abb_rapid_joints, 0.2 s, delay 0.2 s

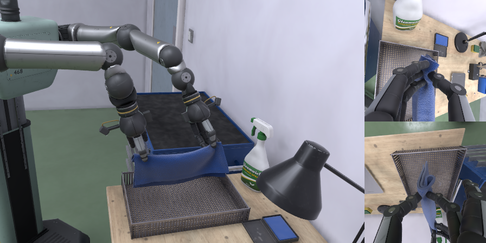R joints 105 16 -103 64 -70 14 6, 712 -70 215, 23 20 -95, -71 70 -3, 6, tips 0 -15 144, 23 82 143, 0 9 147, -23 89 140. L joints 101 5 -114 38 -56 5 -90, 852 123 217, 55 -1 -84, 64 -64 43, 8, tips 0 14 145, 23 -1 146, 0 -12 146, -23 -4 146. Torso joints 817. Camera 1201 -774 725, -42 81 -42, 87 49 8
T_ROB_R: MoveAbsJ [104.6,15.7,-103.3,63.7,-69.8,13.8,6.1], vmax, fine, tool0;
T_ROB_R: g_MoveTo 6.2;
T_ROB_R: Set_thumb [0.0,-14.7,144.3];
T_ROB_R: Set_index [23.0,82.0,143.2];
T_ROB_R: Set_middle [0.0,9.2,146.8];
T_ROB_R: Set_ring [-23.0,89.4,139.8];
T_ROB_L: MoveAbsJ [101.3,4.8,-113.9,38.2,-56.5,5.5,-89.8], vmax, fine, tool0;
T_ROB_L: g_MoveTo 8.0;
T_ROB_L: Set_thumb [0.0,13.9,144.5];
T_ROB_L: Set_index [23.0,-1.1,145.8];
T_ROB_L: Set_middle [0.0,-11.8,146.5];
T_ROB_L: Set_ring [-23.0,-4.4,146.3];
Set_torso [817.3];

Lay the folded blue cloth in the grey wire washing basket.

T_ROB_R: MoveAbsJ [100.9,12.8,-109.3,48.6,-66.0,17.9,-5.8], vmax, fine, tool0;
T_ROB_R: g_MoveTo 0.5;
T_ROB_R: Set_thumb [0.0,-10.3,143.3];
T_ROB_R: Set_index [23.0,81.8,143.3];
T_ROB_R: Set_middle [0.0,0.3,142.8];
T_ROB_R: Set_ring [-23.0,91.8,138.7];
T_ROB_L: MoveAbsJ [94.1,-2.1,-116.2,31.9,-44.5,-4.8,-86.2], vmax, fine, tool0;
T_ROB_L: g_MoveTo 0.0;
T_ROB_L: Set_thumb [0.0,9.5,142.7];
T_ROB_L: Set_index [23.0,0.2,145.2];
T_ROB_L: Set_middle [0.0,-8.4,145.7];
T_ROB_L: Set_ring [-23.0,-3.4,146.1];
